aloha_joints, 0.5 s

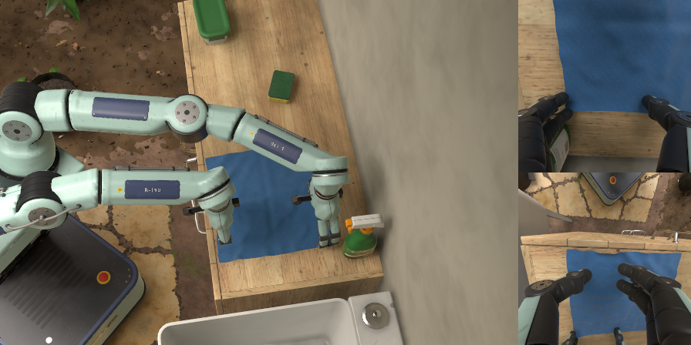R joints -54 88 -32 31 -127 -89 112, 556 361 913, -4 13 -99, -70 70 12, 42, tips 0 -33 177, 15 31 178, -15 32 178. L joints 36 75 61 31 -109 103 -81, 743 539 847, 1 -1 -100, -76 65 -2, 121, tips 0 74 176, 15 -70 178, -15 -68 178. Torso joints 527. Camera 1002 -119 2509, -25 36 -90, 81 59 1
[0.636, 1.310, 1.064, 0.533, -1.899, 1.790, -1.422, 0.79, 0.000, 0.074, 0.176, 0.015, -0.070, 0.178, -0.015, -0.068, 0.178, -0.947, 1.537, -0.558, 0.547, -2.214, -1.561, 1.946, 0.27, 0.000, -0.033, 0.177, 0.015, 0.031, 0.178, -0.015, 0.032, 0.178, 0.527]

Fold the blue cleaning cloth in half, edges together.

[0.714, 1.241, 1.118, 0.656, -1.935, 1.833, -1.442, 0.57, 0.000, 0.057, 0.177, 0.015, -0.053, 0.178, -0.015, -0.047, 0.178, -0.948, 1.536, -0.558, 0.549, -2.215, -1.560, 1.946, 0.27, 0.000, -0.033, 0.177, 0.015, 0.031, 0.178, -0.015, 0.032, 0.178, 0.527]
